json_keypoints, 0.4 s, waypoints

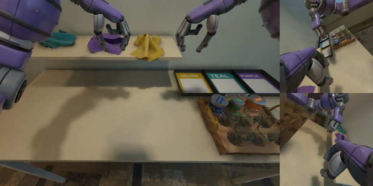R 535 -166 1134, 0 0 -100, 28 96 0, 32, tips 15 24 124, 24 72 125, 6 71 124, -10 41 64. L 543 84 1134, 0 0 -100, -26 97 0, 38, tips 15 -20 124, 24 -73 125, 6 -73 125, -10 -40 67. Base. Head 0 46. Camera 170 0 1296, 70 0 -71, 0 -100 0
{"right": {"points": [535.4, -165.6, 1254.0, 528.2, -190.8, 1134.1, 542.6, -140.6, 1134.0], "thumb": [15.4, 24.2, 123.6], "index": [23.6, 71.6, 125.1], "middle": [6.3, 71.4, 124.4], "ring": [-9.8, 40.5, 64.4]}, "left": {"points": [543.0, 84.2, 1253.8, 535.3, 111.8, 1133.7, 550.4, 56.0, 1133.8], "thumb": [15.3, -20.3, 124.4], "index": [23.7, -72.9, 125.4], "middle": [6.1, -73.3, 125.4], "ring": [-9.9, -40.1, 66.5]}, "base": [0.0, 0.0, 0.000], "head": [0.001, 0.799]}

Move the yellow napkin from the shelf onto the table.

{"right": {"points": [538.1, -165.8, 1252.9, 529.7, -194.4, 1132.9, 546.1, -137.2, 1132.9], "thumb": [15.4, 19.6, 123.8], "index": [23.8, 74.4, 125.1], "middle": [6.2, 74.3, 125.0], "ring": [-9.8, 40.4, 66.8]}, "left": {"points": [545.8, 84.3, 1252.6, 537.8, 112.0, 1132.6, 552.9, 56.0, 1132.7], "thumb": [15.4, -20.1, 124.4], "index": [23.7, -72.9, 125.8], "middle": [6.0, -73.4, 125.3], "ring": [-9.9, -40.4, 66.9]}, "base": [72.6, 0.0, 0.000]}
